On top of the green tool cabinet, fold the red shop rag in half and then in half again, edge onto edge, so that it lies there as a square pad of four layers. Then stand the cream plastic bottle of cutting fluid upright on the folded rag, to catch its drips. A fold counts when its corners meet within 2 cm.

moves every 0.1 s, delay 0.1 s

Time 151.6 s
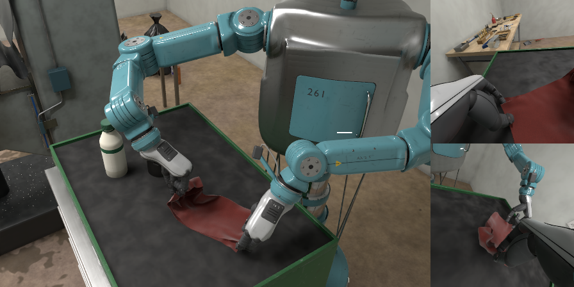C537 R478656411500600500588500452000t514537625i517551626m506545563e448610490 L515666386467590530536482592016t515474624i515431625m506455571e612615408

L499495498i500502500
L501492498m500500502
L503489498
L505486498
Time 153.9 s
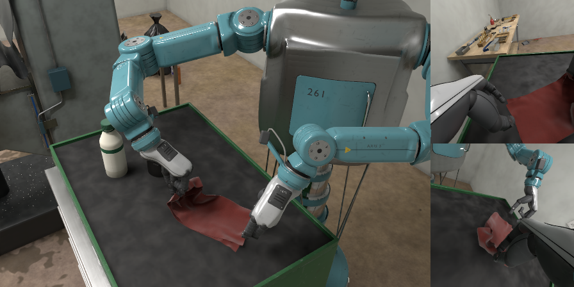C537 R478656411500600500588500452000t514537625i517551626m506545563e448610490 L518657389470590531538482591021t515479624i515428625m506457574e615611406

L503502523501504496500
L502502522501505496500
L502503518501504497500
L501508511
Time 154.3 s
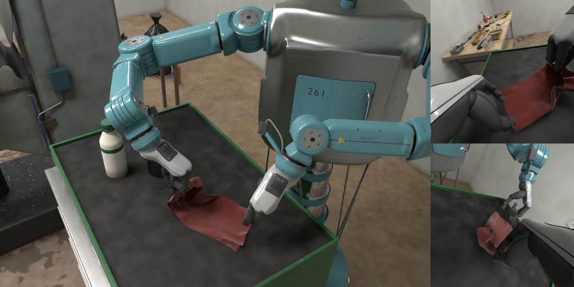C537 R478656411500600500588500452000t514537625i517551626m506545563e448609490 L520658398477591533543479588023t515479624i515427625m506457574e615610406

L501513504
L501514500
L500513499
L500510500
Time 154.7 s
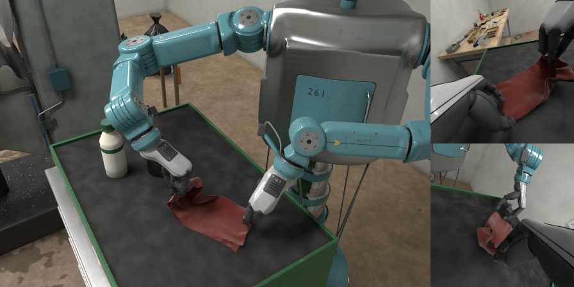C537 R478656411500600500588500452000t514537625i517551626m506545563e448609490 L520663401479592534544477587023t515479624i515427625m506457574e615613407

L500507501
L500504500
hold
hold
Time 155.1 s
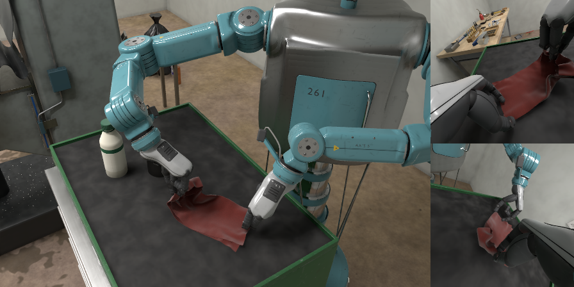C537 R478656411500600500588500452000t514537625i517551626m506545563e448609490 L520666401479592534544478587022t515479624i515427625m506457574e615614407

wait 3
Li499498501
L500503501498500500500t500496501i500502501
L500504501493500502500t500491500i500508500
L500505501490500505500t500498500i500502500
L500505500489500506500t500492498i500508498m500500499
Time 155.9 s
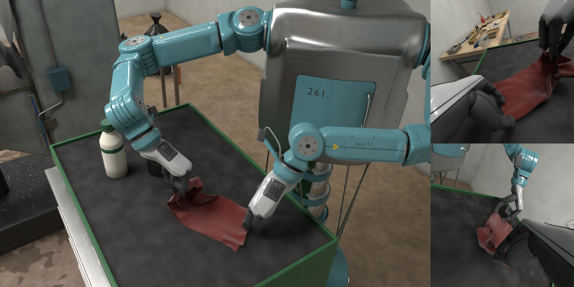C537 R478656411500600500588500452000t514537625i517551626m506545563e448609490 L520666401477593529544483588018t515476625i516430625m506457574e615614407

L500504500490500505500t500497500i500502500m500500501e505502499
L499503499494500503500i500502500
L499502498497500501500t500499501
L499502497t500501500i500498501
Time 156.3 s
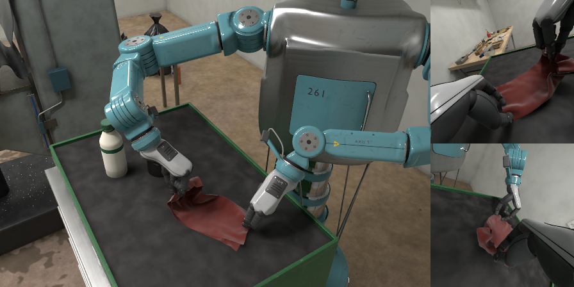C537 R478656411500600500588500452000t514537625i517551626m506545563e448609490 L519667400470594517545498589009t515471624i516436625m506457574e618616407

L499502497t500493498i500505499m500500498
R500500499 Lt500486496i501512497m500500497
Lt501482495i502516495
Lm500500497
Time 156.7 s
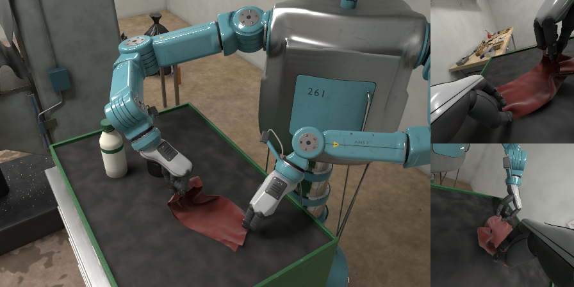C537 R478656411500600500588500452000t514537625i517551626m506545563e448609490 L519667399470594516545499589002t516466623i516441624m506457573e618616407

Lm500500497
Li501507498m500500497
Lt500494498i501505498m500500497
Lt499497499i500503499m500500497
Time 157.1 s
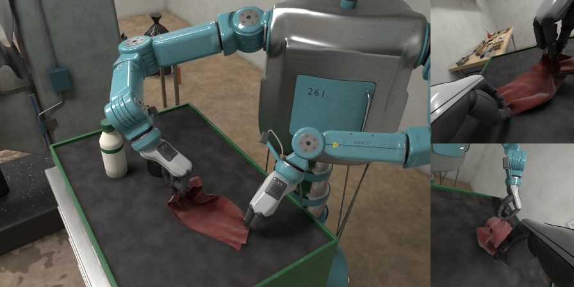C537 R478656411500600500588500452000t514537625i517551626m506545563e449609490 L519667399470594516545499589000t517461622i517445623m506457569e618616407

Lt499499500i500501500m500500497
L499500500499500501500t499500500
L499499500495501503500t499505501i500496501m500500502
L499498501492501505500t499511502i499490502m500499504
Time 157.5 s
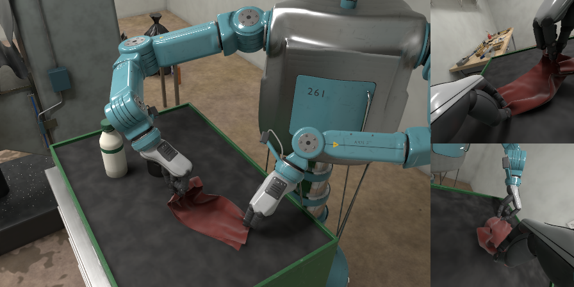C537 R478656411500600500588500452000t514537625i517551626m506545563e449609490 L519667399469594514545501589000t516462623i516444624m507457566e618616407

L499498500490500506500t499514502i499487502m500500504
L499499500489500506500
L500500499490500505500t499509500m500500502
L500500499493500504500t499507500m500500502
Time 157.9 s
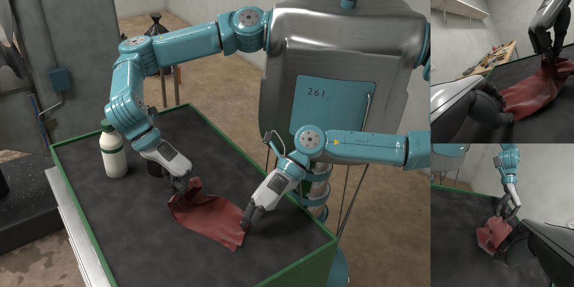C537 R478656411500600500588500452000t514537625i517551626m506545563e449609490 L518666399462592501545518588014t516473624i516431626m507456570e620619407

L499501498495500502500t499506501m500500502
L499501497497500501500t499505501m500500502
L499501497m500500502
L499502497499499500500
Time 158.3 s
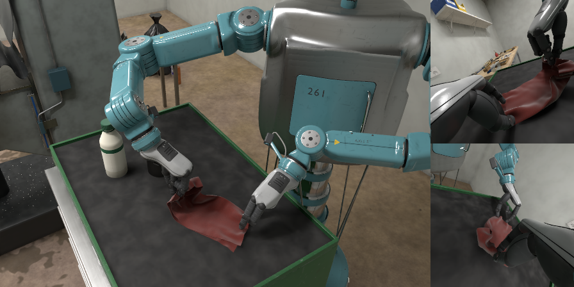C537 R478656411500600500588500452000t514537625i517551626m506545563e449609490 L518665398459591495544525586019t516478624i515430626m507457573e620620407

L499502497t498502500
L499502498t498501500
R500500500 Lt498500500
hold
Lt498499500
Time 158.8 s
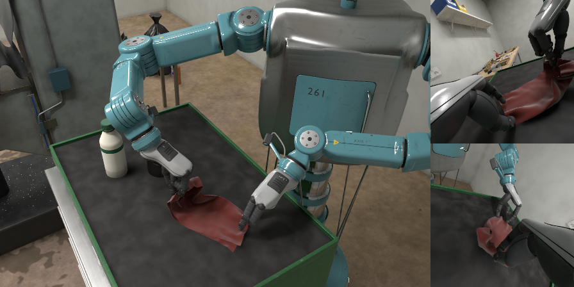C537 R478656411500600500588500452000t514537625i517551626m506545563e449609490 L517665397459591494544525586020t516478624i515430626m507457574e620620407

hold
Lt498499500
Lt498499500
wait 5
L500501499500500500500
hold
hold
L501499499
L501497498
L500493497e500493497
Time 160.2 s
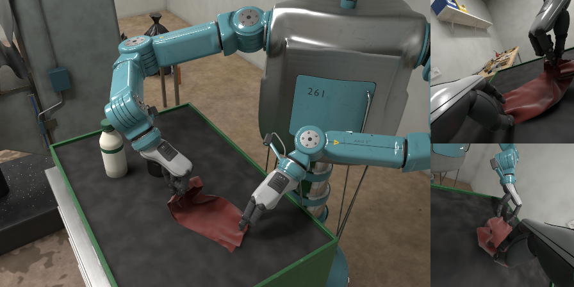C537 R478656411500600500588500452000t514537625i517551626m506545563e448609490 L517665397459591494544525586018t514476624i515430626m507457574e620620407

L499491497t501500500e499491497
L497492495
L496496493
L496501493
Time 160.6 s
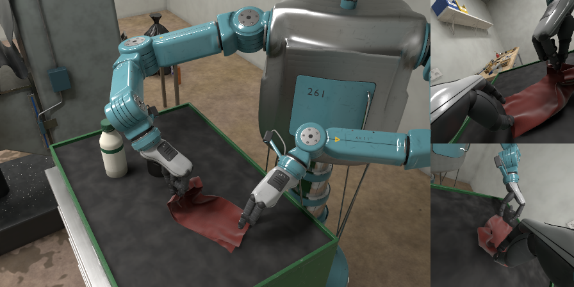C537 R478656411500600500588500452000t514537625i517551626m506545563e448609490 L517662395459591494544525586018t514476624i515430626m507457574e620618407

L497504494
L498506496
L499506497
L499506497
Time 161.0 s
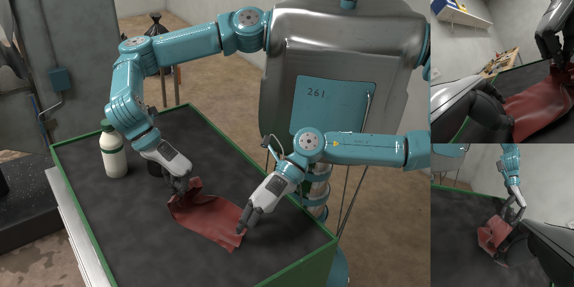C537 R478656411500600500588500452000t514537625i517551626m506545563e448609490 L516664393459591494544525586018t515476624i515430626m507457574e619618407

L498506498
L498505499
L499503499
L500503499
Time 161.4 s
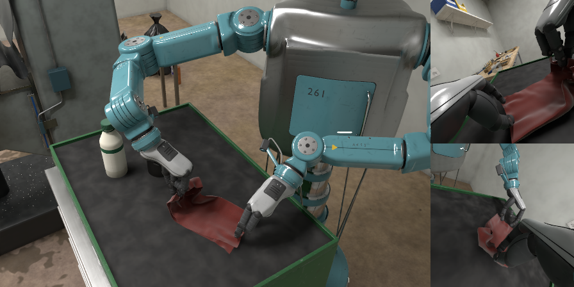C537 R478656411500600500588500452000t514537625i517551626m506545563e448609490 L515665392459591494544525586017t515476624i515430626m507457574e618619408

Lt500501500
L500500499
L500497498
L499491495
L499484491
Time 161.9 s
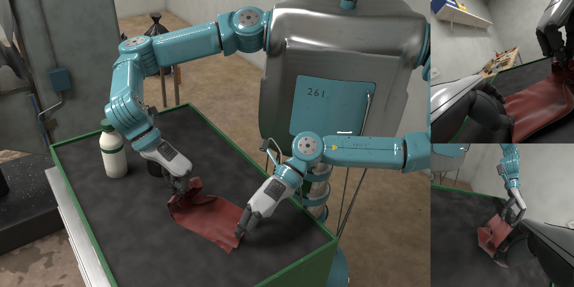C537 R478656411500600500588500452000t514537625i517551626m506545563e448610490 L515665391459591494544525586018t516476624i515430626m507457574e618619407

L499482487e500485496
L498483485e500485496
L498488487e499490498
L498493491e500495499
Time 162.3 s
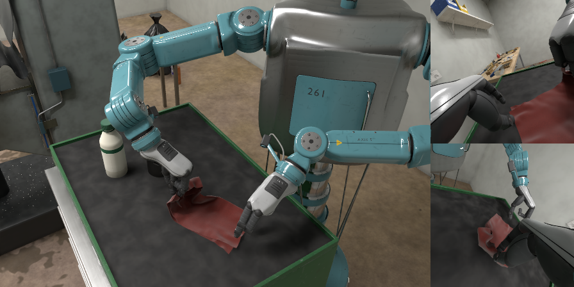C537 R478656411500600500588500452000t514537625i517551626m506545563e448609490 L514658386459591494544525586018t515476624i515430626m507457574e618614406

L499497495
L500499499
hold
hold
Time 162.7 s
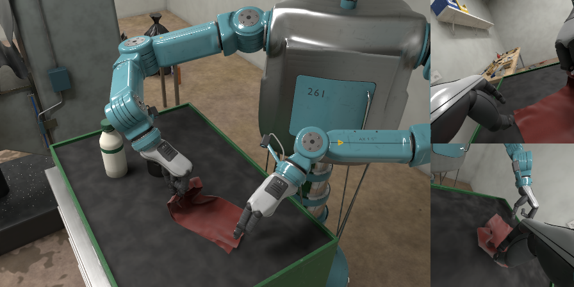C537 R478656411500600500588500452000t514537625i517551626m506545563e448609490 L514656384459591494544525586018t515476624i515430626m507457574e618613406

L499504500503500499500t500501500i500498500
L497507500506500497500
L495510500508500496500
L494512499510499495500
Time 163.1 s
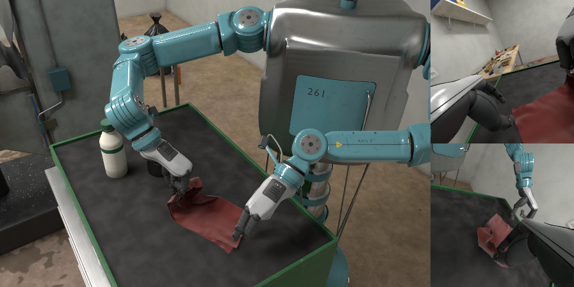C537 R478656411500600500588500452000t514537625i517551626m506545563e448609490 L513658384461592499544519588019t515477624i515429626m507456574e617612406

L494513500511499495500
L495511500510499495500
L497510500506500497500
L499509500
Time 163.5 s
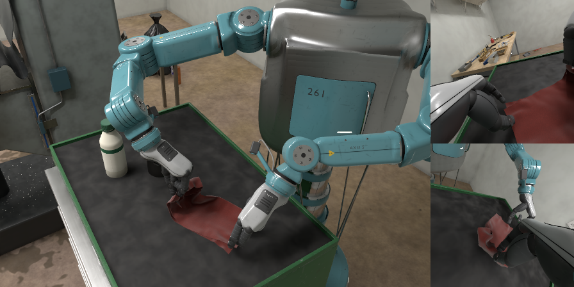C537 R478656411500600500588500452000t514537625i517551626m506545563e448609490 L511664385468594513544503590020t515477624i515428626m507456574e611612408

L500508500
L500506500
L500504500
L500502500
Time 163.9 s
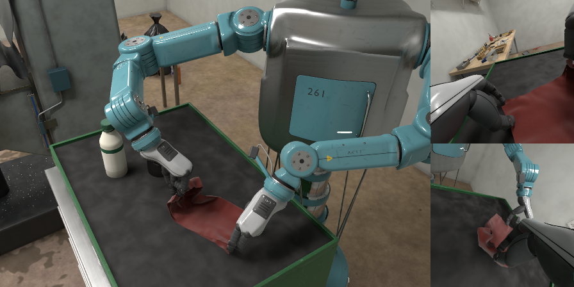C537 R478656411500600500588500452000t514537625i517551626m506545563e448609490 L511667385468594513544502590020t515477624i515428626m507456574e610614409

hold
hold
Lt499501500
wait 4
L500501501500501499500t499497501i499505500
L500501502501502499500t500496500i500506499
L501501502t500496500i500506499
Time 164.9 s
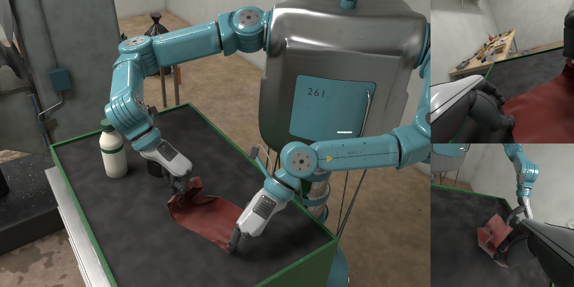C537 R478656411500600500588500452000t514537625i517551626m506545563e448609490 L511667385469594514545502589017t515476624i515430626m507456574e610614409

L501501502t500495500i501506500
L501501503i500504500e501497499
L502501503t499496500i500504500
L502501503t499496500i500505500
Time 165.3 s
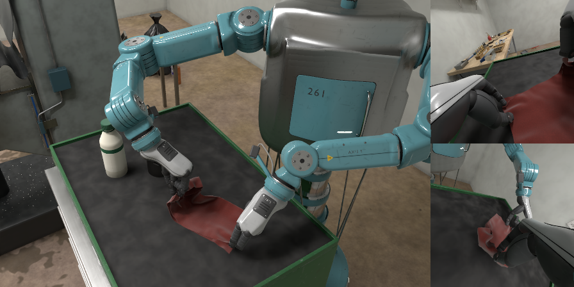C537 R478656411500600500588500452000t514537625i517551626m506545563e448609490 L512667386469594515546501589009t516470624i516437625m507456574e610613409

L502501503t499496500
L501501503t499496500i500505500
L501501503499500500500t499496500i501505500
L501501503t499497500i501505500
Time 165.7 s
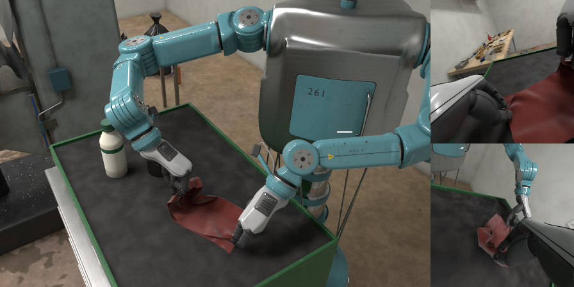C537 R478656411500600500588500452000t514537625i517551626m506545563e448609490 L512667387469594515546501589001t516465624i516442626m507456574e611613408

L502501502t499497500i500505500
L501500502t499497500i500505499
Lt499497500i501506499
Lt499496500i501506499
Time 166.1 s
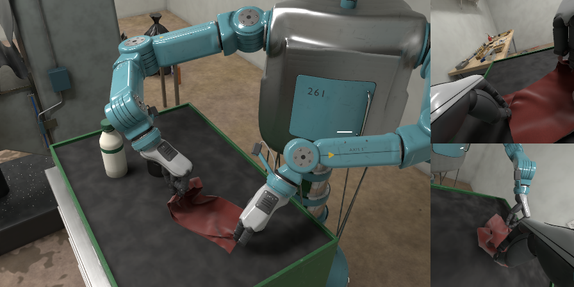C537 R478656411500600500588500452000t514537625i517551626m506545563e448609490 L513667388469594514546502589000t516462624i516446626m507456574e612614408

L500500500501500500500
L500498500t499494500i500502499
L500496500t499495499i500504499
L500493501t500492497i501508497m500500499
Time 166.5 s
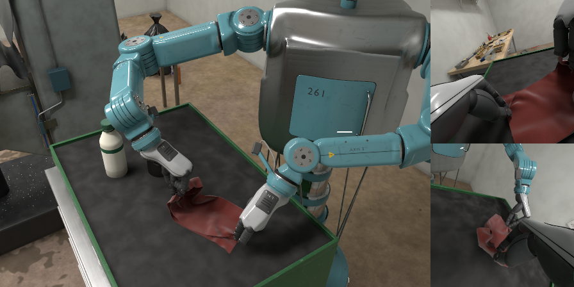C537 R478656411500600500588500452000t514537625i517551626m506545563e448609490 L513666388469594515546501589000t515462626i516447626m507456574e612613408

L501490502t501487495i502513495m500500497
L501490502t501485495i503515495
L500492502m500500497
L500496501m500500497
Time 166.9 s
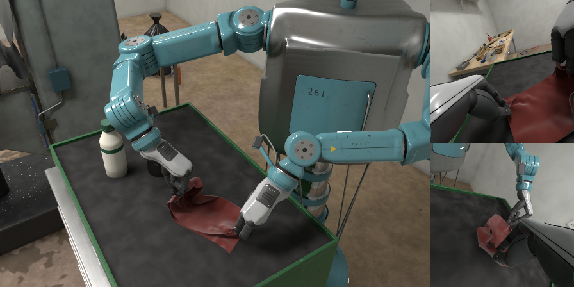C537 R478656411500600500588500452000t514537625i517551626m506545563e448609490 L513663389469594515546501589000t516461625i517447626m507456571e613612407

Lm500500497
Lm500500497
Lm500500497
Lm500500497
Lm500500497
Lm500500497
